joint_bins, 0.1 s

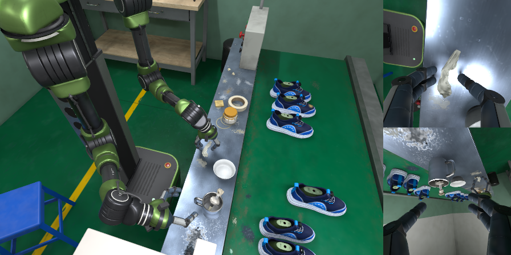R joints 47 -8 120 -128 73 12, 460 -345 937, 47 67 -57, -82 58 0, 79, tips 0 -49 145, 12 48 147, -12 48 146. L joints -35 -2 102 -26 -69 -138, 453 16 770, 0 0 -100, 100 8 0, 39, tips 0 29 146, 12 -27 147, -12 -28 147. Torso joints 606. Camera 573 -612 1680, -19 61 -77, 96 29 -1

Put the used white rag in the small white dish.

128 128 128 128 128 128 162 128 128 128 128 128 128 128 128 128 128 128 127 128 129 129 79 128 128 128 128 128 128 128 128 128 128
